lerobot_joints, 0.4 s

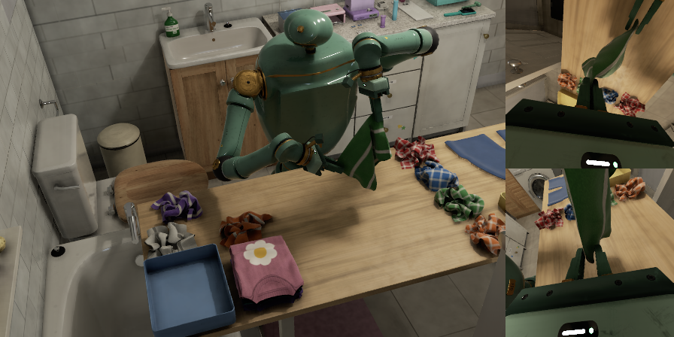R joints 56 30 -31 112 115 -92 0, 499 -46 185, 8 84 -53, 99 -10 0, 20. L joints 139 16 -92 84 146 -123 21, 533 61 372, 34 9 -94, -94 0 -34, 3. Torso joints 236. Base. Camera 1736 -585 1243, -77 16 -62, 26 96 -7
{"right_j1.pos": 56.3, "right_j2.pos": 30.0, "right_j3.pos": -30.7, "right_j4.pos": 112.1, "right_j5.pos": 114.7, "right_j6.pos": -92.2, "right_j7.pos": 0.1, "right_grip.pos": 18, "left_j1.pos": 138.6, "left_j2.pos": 15.9, "left_j3.pos": -91.7, "left_j4.pos": 83.9, "left_j5.pos": 145.6, "left_j6.pos": -122.6, "left_j7.pos": 20.5, "left_grip.pos": 3, "t1.pos": 235.6, "forward.pos": 0.0, "left.pos": 0.0, "turn_left.pos": 0.0}

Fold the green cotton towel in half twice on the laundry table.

{"right_j1.pos": 56.2, "right_j2.pos": 30.0, "right_j3.pos": -30.7, "right_j4.pos": 112.1, "right_j5.pos": 114.7, "right_j6.pos": -92.2, "right_j7.pos": 0.1, "right_grip.pos": 11, "left_j1.pos": 138.7, "left_j2.pos": 15.9, "left_j3.pos": -91.7, "left_j4.pos": 83.9, "left_j5.pos": 145.6, "left_j6.pos": -122.6, "left_j7.pos": 20.5, "left_grip.pos": 3, "t1.pos": 235.6, "forward.pos": 0.0, "left.pos": 0.0, "turn_left.pos": 0.0}
